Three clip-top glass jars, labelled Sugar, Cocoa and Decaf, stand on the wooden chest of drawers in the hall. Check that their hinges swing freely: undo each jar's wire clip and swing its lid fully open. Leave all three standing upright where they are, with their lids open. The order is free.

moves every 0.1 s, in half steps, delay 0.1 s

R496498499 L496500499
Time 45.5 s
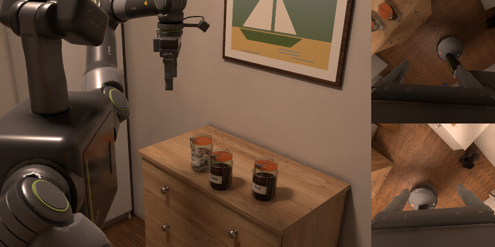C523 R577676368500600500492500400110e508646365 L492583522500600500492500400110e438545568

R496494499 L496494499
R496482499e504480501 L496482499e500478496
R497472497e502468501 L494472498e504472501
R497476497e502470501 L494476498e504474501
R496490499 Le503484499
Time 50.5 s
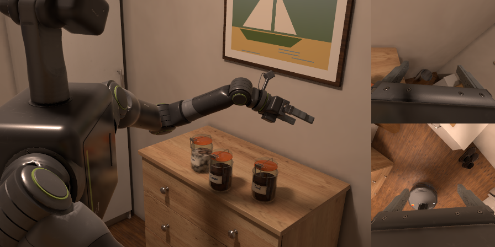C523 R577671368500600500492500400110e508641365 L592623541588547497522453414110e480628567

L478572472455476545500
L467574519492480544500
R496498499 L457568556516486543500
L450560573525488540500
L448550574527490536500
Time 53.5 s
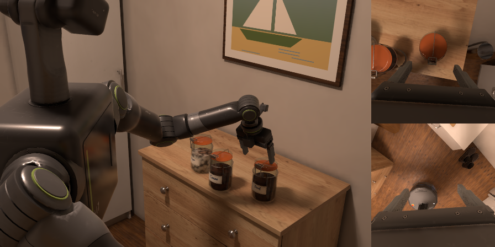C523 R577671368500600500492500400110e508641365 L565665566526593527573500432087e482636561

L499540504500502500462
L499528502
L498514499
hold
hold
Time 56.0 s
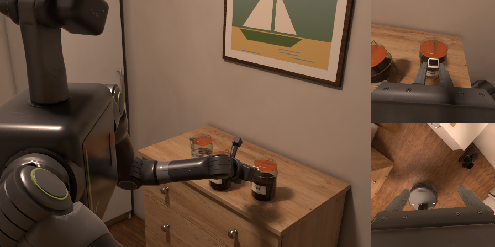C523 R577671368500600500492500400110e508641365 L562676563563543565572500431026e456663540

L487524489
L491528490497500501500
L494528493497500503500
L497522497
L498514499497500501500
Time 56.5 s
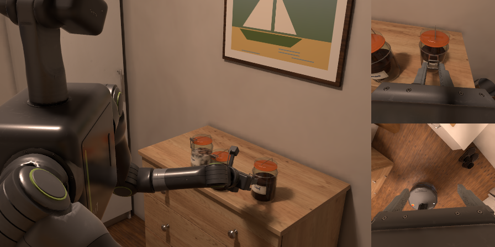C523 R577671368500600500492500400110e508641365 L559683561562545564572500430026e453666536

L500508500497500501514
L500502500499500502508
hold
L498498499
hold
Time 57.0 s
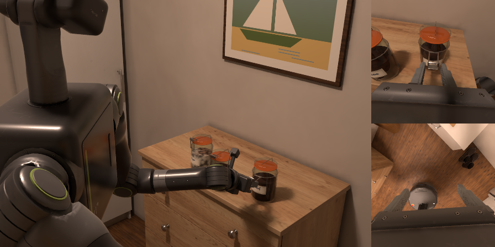C523 R577671368500600500492500400110e508641365 L560685561561546564572500431034e453666535

hold
hold
hold
hold
L509490510
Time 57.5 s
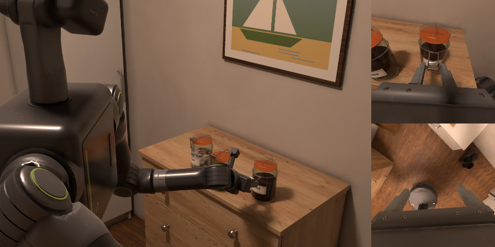C523 R577671368500600500492500400110e508641365 L559685561561546564572500431034e453666535

L520484521497500501500
L526480527497500503500
L526480532496500505500
L520484525
L513490516497500501500
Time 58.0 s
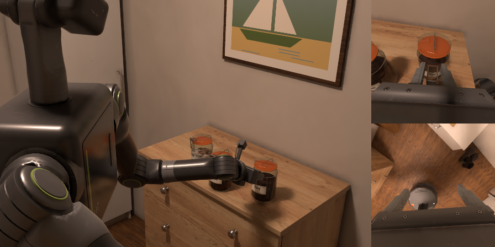C523 R577671368500600500492500400110e508641365 L566681567560549563572500431034e459662541

hold
hold
L496498499
hold
hold
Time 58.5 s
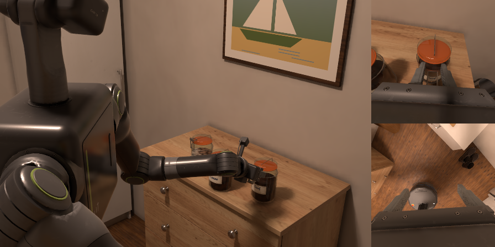C523 R577671368500600500492500400110e508641365 L567680569560550562572500430034e461660543

hold
L499498497
L499498497
hold
hold
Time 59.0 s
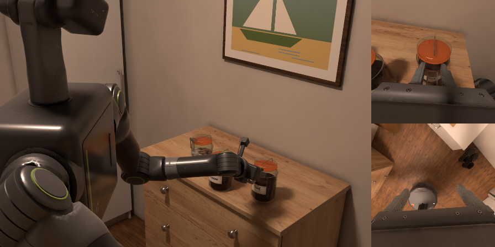C523 R577671368500600500492500400110e508641365 L567681569560550562572500430034e461660543

L498492499
L498484499
L498478499499500502500
L500476500
L502468501497500503500
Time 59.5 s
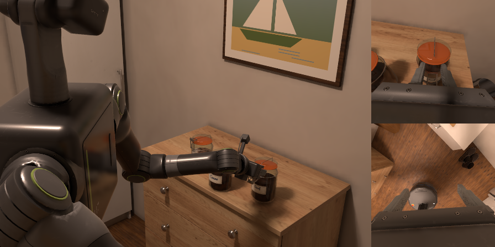C523 R577671368500600500492500400110e508641365 L568678569560551562572500431034e462659545

L505460504494500504500
L511454511493500506500
L515454517493500508500
L520454521492500510500
L524458526490500509500
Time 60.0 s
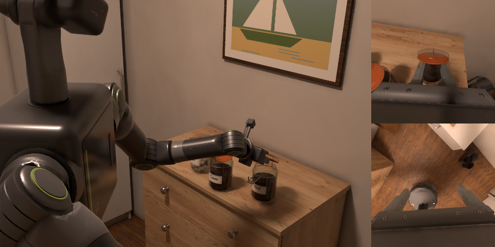C523 R577671368500600500492500400110e508641365 L571667572556558559572500431034e468652552

L528464532490500509500
L532472534490500509500
L530480533490500509500
L529488530492500510500
L526496527493500508500
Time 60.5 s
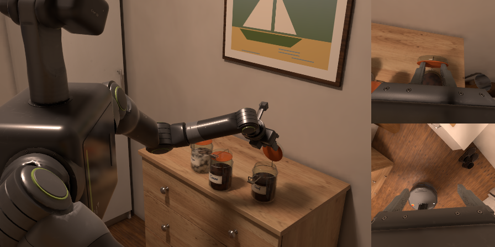C523 R577671368500600500492500400110e508641365 L580660582551568553572500431034e479641558

L523500524493500506500
L516502519494500504500
L511504515497500503500
L507502509497500503500
L505502504
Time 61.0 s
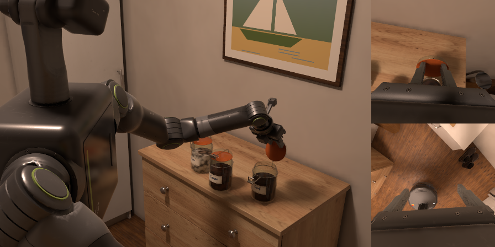C523 R577671368500600500492500400110e508641365 L585661588547574549572500431034e487636557

L501498503
hold
hold
hold
hold
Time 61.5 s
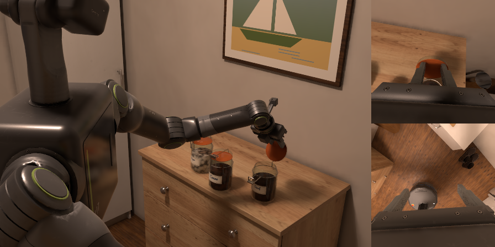C523 R577671368500600500492500400110e508641365 L586662588546574548572500431034e488636557

hold
hold
hold
L471488487496500505538
L443480476489498511500
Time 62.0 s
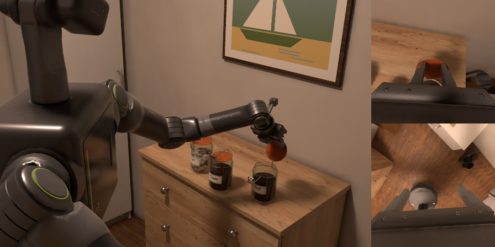C523 R577671368500600500492500400110e508641365 L586662588546575548572500431034e488636557

L416478474483498515500
L395482477480498518500
L387490487478498517500
L384498496478496517500
L383506502479496520500
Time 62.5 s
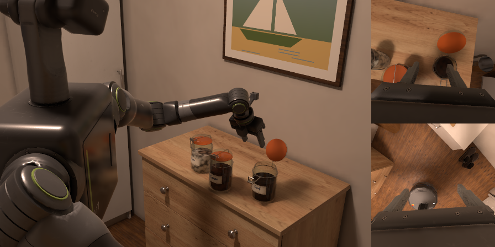C523 R577671368500600500492500400110e508641365 L561658583534587536573499432069e473627570

L386512506479498520500
L388520508478498519500
L390524507478496519500
L411522502480496518500
L439516498484498513500
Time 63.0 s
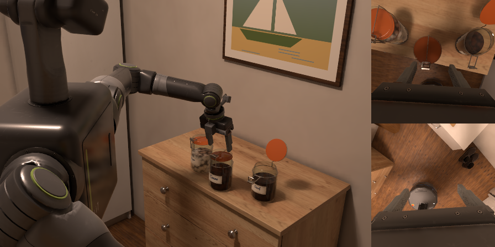C523 R577671368500600500492500400110e508641365 L532663585516597519576500434072e452597583

L467508498491498507500
hold
L494498498499500502500
hold
hold
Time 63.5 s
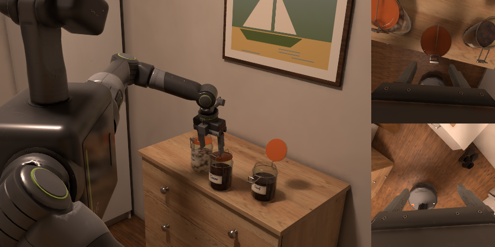C523 R577671368500600500492500400110e508641365 L526666585511598513576500435072e450590583

hold
hold
L494496500
L492496499
hold
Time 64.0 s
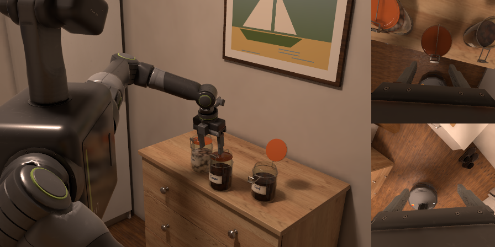C523 R577671368500600500492500400110e508641365 L526666585511598513576500435072e450589583

hold
hold
L498506499500500500470
L503516499500502500500
L503524499
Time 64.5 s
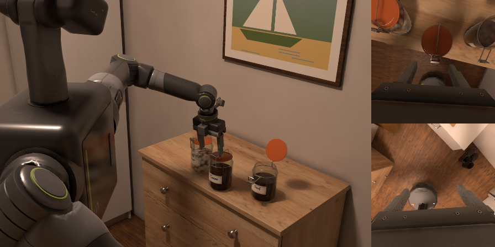C523 R577671368500600500492500400110e508641365 L526667585511599513576500435072e449591583

L503528499500502500500
L501524498
L498518499501502498500
hold
hold
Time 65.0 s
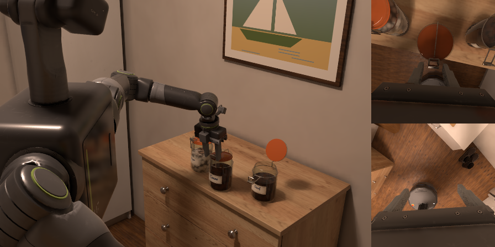C523 R577671368500600500492500400110e508641365 L527674585512599513575500433042e449604582

hold
L497498497500500500474
hold
hold
hold
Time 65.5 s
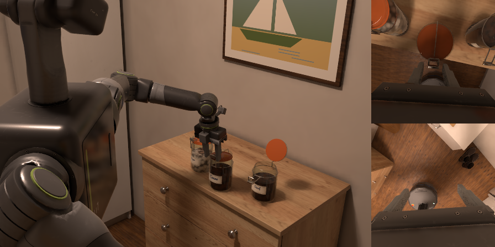C523 R577671368500600500492500400110e508641365 L527674585512599513574500433035e449604582

hold
hold
hold
hold
L496500500506500496500
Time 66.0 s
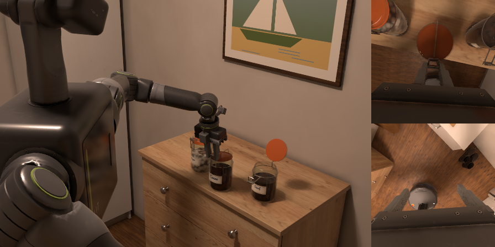C523 R577671368500600500492500400110e508641365 L528674585512598513574500433025e449604582

L494502500512500490500
L493504497520500482500
L491506496526500478500
L490506494526500476500
L488506491526500476500
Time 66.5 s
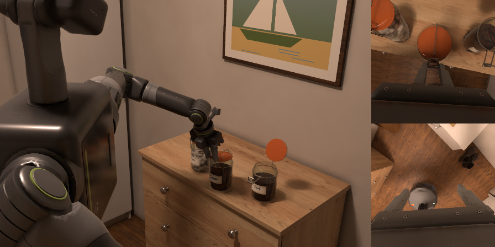C523 R577671368500600500492500400110e508641365 L527674584526592529574500433025e445601583

L487506491526500476500
L488506491526500476509
L488504491526500476500
L490502492526500476500
L490502492524500477500
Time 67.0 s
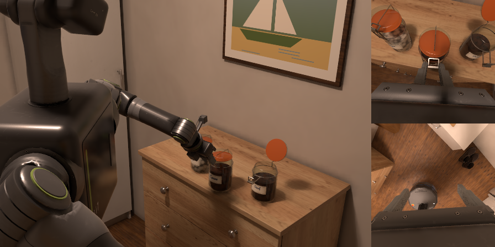C523 R577671368500600500492500400110e508641365 L525675582546573550574500433026e435611580

L490504492523498479500
L487510489517498485500
L486516486
L487524489503500497500
L491528490503500497500
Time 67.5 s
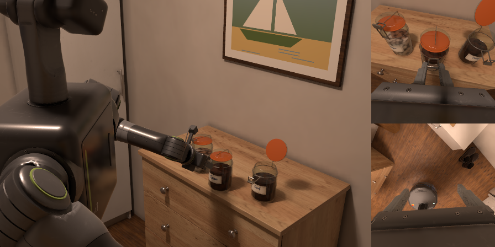C523 R577671368500600500492500400110e508641365 L522678580554559560574500433026e425630570

L495526496503500497500
L498522499503500497500
L498514499503500497500
L498506499503500499515
L498502499501500498508
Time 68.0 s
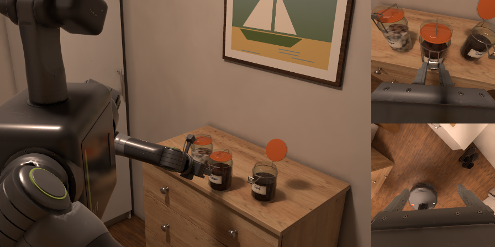C523 R577671368500600500492500400110e508641365 L521685579555556562574500433026e421639563

hold
L498500499500500500500
L499498497
hold
hold
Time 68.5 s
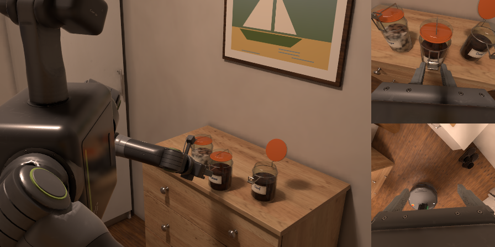C523 R577671368500600500492500400110e508641365 L522685579556555562574500433034e421640562

hold
hold
hold
hold
L499498497
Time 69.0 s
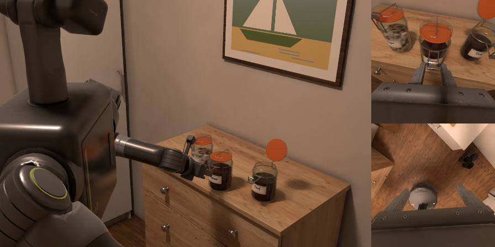C523 R577671368500600500492500400110e508641365 L522685579556555562574500433034e421640562

hold
L498498499
L498498499
hold
L500496500
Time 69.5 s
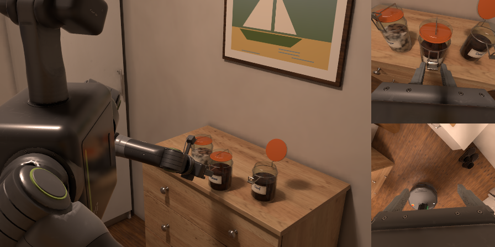C523 R577671368500600500492500400110e508641365 L522685579556555562574500433034e421640562

L507490509503500499500
L516484519503500497500
L524480526504500495500
L526478532506500496500
L522484526506500496500
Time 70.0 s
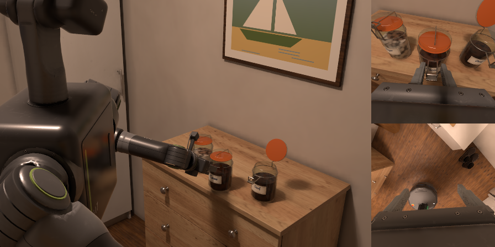C523 R577671368500600500492500400110e508641365 L527682584557552563574500433034e424638565

L513490516
L504494506
L498496499501500498500
hold
hold
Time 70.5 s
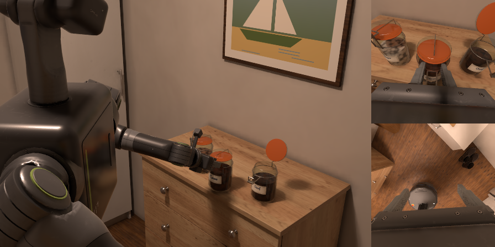C523 R577671368500600500492500400110e508641365 L529681587558550564574500433034e427637567

L498492499
L500486500
L500480500499500502500
L499476502497500503500
L501468503497500503500
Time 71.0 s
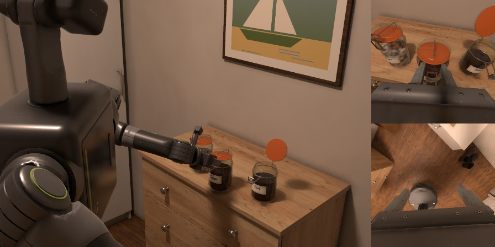C523 R577671368500600500492500400110e508641365 L530678588557551564574500433034e428635568

L504460506496500505500
L509456510493500506500
L513454516492500505500
L519454522491500507500
L523458528490500509500
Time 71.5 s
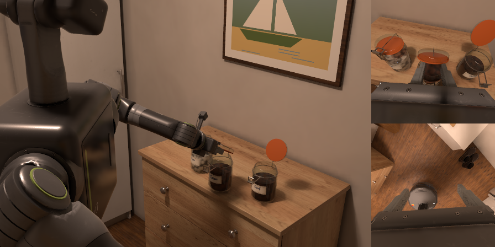C523 R577671368500600500492500400110e508641365 L533667591555558561574500433034e434617578

L528464532489500511500
L529470535489500511500
L529480535490500509500
L528488532491500507500
L523496528492500505500
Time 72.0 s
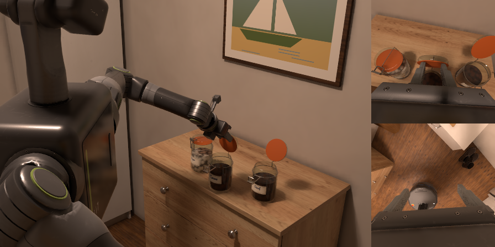C523 R577671368500600500492500400110e508641365 L541660600548569554574500433034e444601583

L520500525493500506500
L515502521496500505500
L511504515497500503500
L506504511497500503500
L504500506
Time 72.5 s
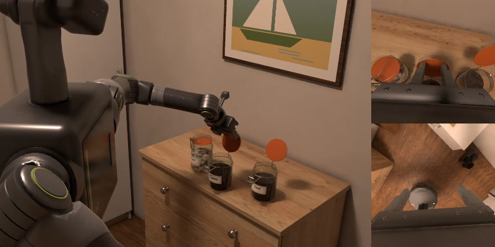C523 R577671368500600500492500400110e508641365 L547661607545574550574500433034e449606582

L499498502
L496498499
hold
hold
hold
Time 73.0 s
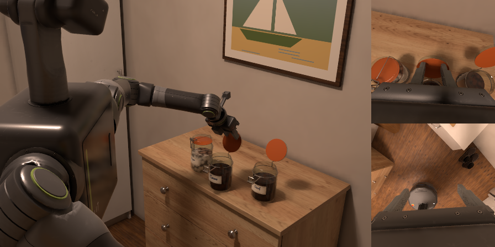C523 R577671368500600500492500400110e508641365 L548662607545574550574500433034e450608581

L487490495507502494538
L476484491514504486500
L461480491520504482500
L452480492522506476500
L446486496523508474500
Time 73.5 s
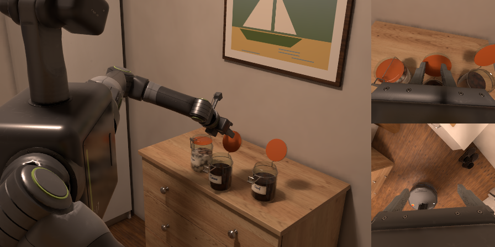C523 R577671368500600500492500400110e508641365 L542659606553563556573500431036e445600583

L440492505523508474500
L430502514522510476500
L420510523519512479500
L416520530513512483500
L414528533506512490500
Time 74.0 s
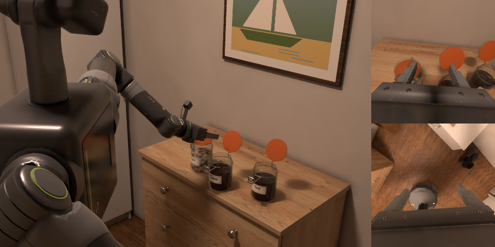C523 R577671368500600500492500400110e508641365 L524660610570538560565499424072e435588583

L416538534500512500500
L422546530497512507500
L438542523496510511500
L456532513494508510500
L477516504495504507500
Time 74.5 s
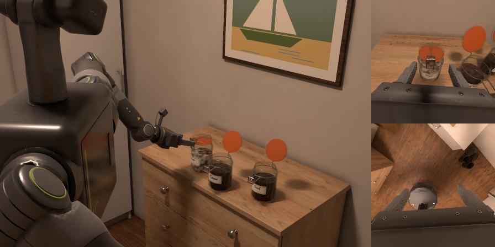C523 R577671368500600500492500400110e508641365 L504672618575542551557500418072e422589581

L492502499499502504500
hold
L498496499
L498498499501500498470
L507498503
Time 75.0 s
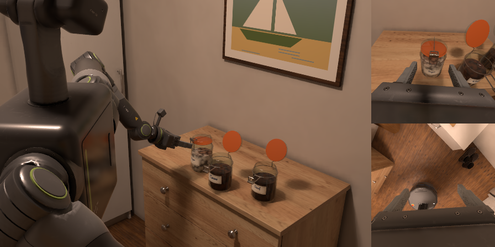C523 R577671368500600500492500400110e508641365 L503673618575544549555500417072e421588581

L516496508
L523496513500498500500
L527496515
L523496513
L515496510
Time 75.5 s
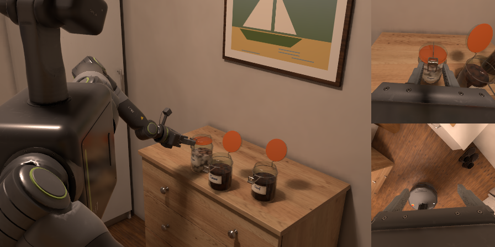C523 R577671368500600500492500400110e508641365 L509673622575544550556500417042e422592581

L505496504
hold
hold
L497496497500500500474
hold
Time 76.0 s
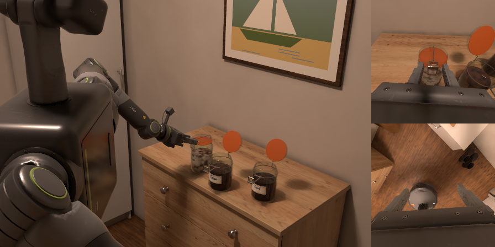C523 R577671368500600500492500400110e508641365 L510673623575544550556500417042e423594581

hold
hold
hold
hold
hold
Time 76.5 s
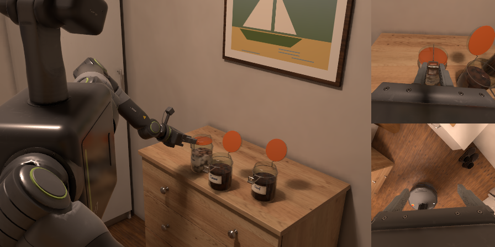C523 R577671368500600500492500400110e508641365 L511673623575544550556500417025e423594581

hold
L496498499505500493500
L496502499509500487500
L493502497515500478500
L489504496519500473500
